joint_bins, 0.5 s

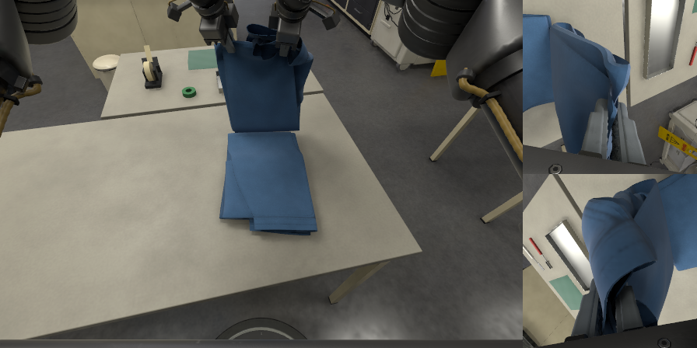R joints 111 -4 -104 42 -72 5 56, 758 -58 342, 51 3 -86, -85 15 -50, 11. L joints 115 1 -124 47 -50 27 48, 779 80 339, 47 -21 -86, 85 -15 50, 7. Torso joints 738. Base. Head 0 52. Camera 127 0 627, 62 0 -79, 0 -100 0

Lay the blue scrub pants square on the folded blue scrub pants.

126 152 136 198 128 105 167 19 130 152 149 193 122 83 152 14 128 128 128 128 128 128
